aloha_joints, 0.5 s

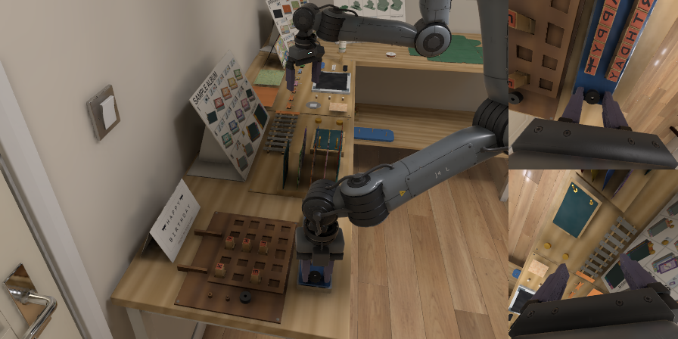R joints -15 4 -1 116 15 -102 32, 340 -272 210, 0 0 -100, 71 71 0, 94. L joints -24 2 23 93 -32 -69 110, 235 368 38, 0 0 -100, -99 -17 0, 36. Torso joints 772. Base. Camera 238 953 735, 18 -79 -58, -98 -20 -2
[-0.419, 0.041, 0.395, 1.627, -0.563, -1.200, 1.920, 0.38, -0.264, 0.066, -0.025, 2.033, 0.268, -1.773, 0.561, 1.00, 0.772, 0.000, 0.000, 0.000]

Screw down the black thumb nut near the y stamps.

[-0.373, -0.151, 0.496, 1.658, -0.168, -1.257, 2.354, 0.38, -0.263, 0.066, -0.025, 2.035, 0.268, -1.777, 0.562, 1.00, 0.771, 0.000, 0.000, 0.000]
